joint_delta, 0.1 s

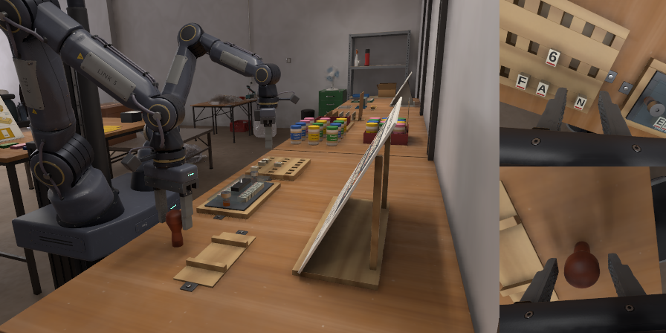R joints -13 15 -11 118 -22 51 -59, 376 -222 58, 0 0 -100, -97 23 0, 60. L joints 41 13 39 105 -31 67 -154, 403 314 112, 0 0 -100, 29 -96 0, 38. Torso joints 414. Base. Camera 798 -828 361, -37 89 -26, 93 37 -4

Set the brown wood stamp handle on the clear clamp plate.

R500500500500500500500467 B500500500
